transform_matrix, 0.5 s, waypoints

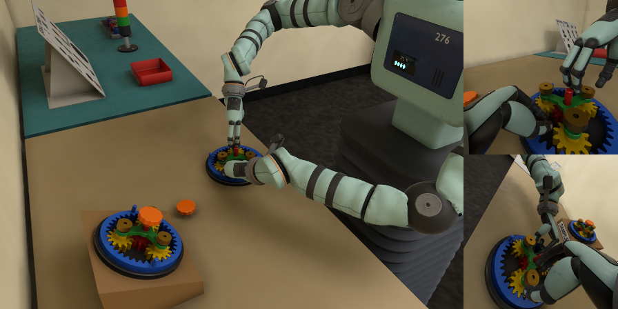R 395 -247 64, 1 2 -100, 55 83 2, 36, tips 13 15 104, 18 64 106, 3 63 105. L 431 -171 17, -33 -61 -72, -88 48 -1, 0, tips 14 -32 104, 13 -48 106, 5 -37 62. Base. Camera 765 489 620, -35 -72 -60, -90 44 0
right matrix: -0.834 0.552 0.010 0.395 0.552 0.834 0.017 -0.247 0.001 0.019 -1.000 0.064; gripper: 0.036; thumb: 0.013 0.015 0.104; index: 0.018 0.064 0.106; middle: 0.003 0.063 0.105
left matrix: -0.350 -0.877 -0.328 0.431 -0.633 0.480 -0.608 -0.171 0.691 -0.006 -0.723 0.017; gripper: 0.000; thumb: 0.014 -0.032 0.104; index: 0.013 -0.048 0.106; middle: 0.005 -0.037 0.062
base: 0.000 0.000 0.000

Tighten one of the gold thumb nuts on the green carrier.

right matrix: -0.527 0.850 -0.002 0.396 0.850 0.527 0.003 -0.246 0.003 0.000 -1.000 0.051; gripper: 0.021; thumb: 0.013 0.020 0.104; index: 0.018 0.058 0.105; middle: 0.003 0.060 0.105
left matrix: -0.347 -0.878 -0.330 0.430 -0.642 0.479 -0.599 -0.171 0.684 0.004 -0.730 0.006; gripper: 0.016; thumb: 0.004 -0.020 0.105; index: 0.011 -0.060 0.108; middle: 0.006 -0.037 0.063
